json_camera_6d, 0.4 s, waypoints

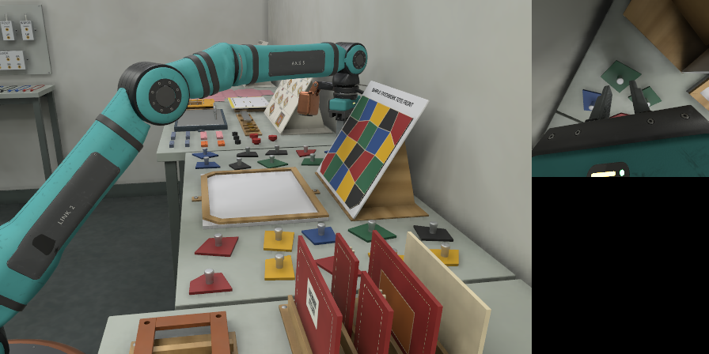R 219 -103 1323, 1 95 32, -53 27 -80, 32. Camera 383, -1 -95 -31
{"arm": {"position": [0.219, -0.103, 1.323], "rotation": [0.848, 0.160, -0.506, -0.531, 0.273, -0.802], "gripper": 0.032}}

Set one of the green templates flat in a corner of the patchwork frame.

{"arm": {"position": [0.218, -0.064, 1.336], "rotation": [0.847, 0.160, -0.506, -0.531, 0.273, -0.803], "gripper": 0.032}}
